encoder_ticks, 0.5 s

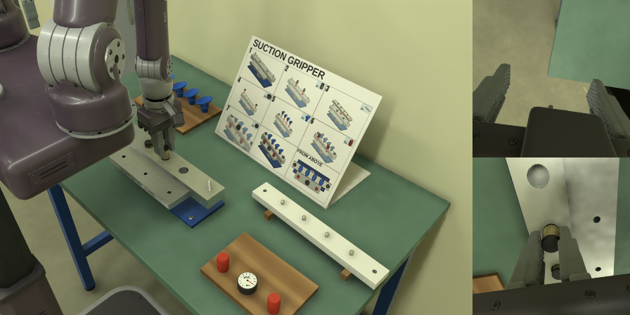R joints -31 34 46 110 -1 -10 -58, 266 -65 134, -1 0 -100, -100 0 1, 21. L joints 60 19 29 102 0 29 -60, 240 499 293, 0 0 -100, 0 -100 0, 94. Torso joints 932. Base. Camera -219 -786 838, 54 53 -65, 70 -71 0
1700,2436,2573,3295,2034,1939,1387,21,2728,2268,2375,3214,2047,2383,1369,94,932,0,0,2048

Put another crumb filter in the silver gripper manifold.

1730,2411,2576,3320,2035,1937,1357,15,2728,2267,2375,3215,2047,2383,1369,94,932,0,0,2048
